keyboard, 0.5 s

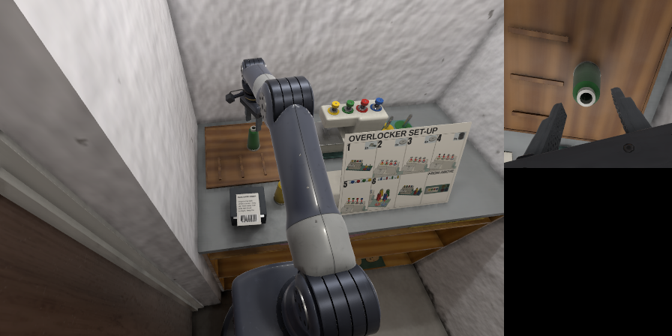R 6 673 704, 0 100 0, -56 0 83, 58. Base. Head -7 54. Camera 817, 0 81 59, 100 0 0

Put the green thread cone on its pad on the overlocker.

> f38 s1
